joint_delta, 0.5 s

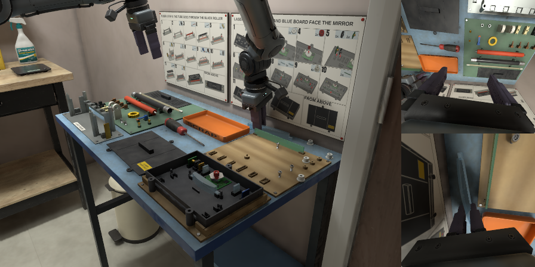R joints 37 8 -64 37 -34 -35 -18, 524 -112 19, 20 4 -98, -96 -19 -21, 15. L joints -22 -1 -4 125 -34 -93 31, 323 170 235, 19 -2 -98, 12 99 0, 94. Torso joints 727. Base. Camera -147 -679 385, 56 72 -41, 78 -62 -3

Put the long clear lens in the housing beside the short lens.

R495522506552480475521496
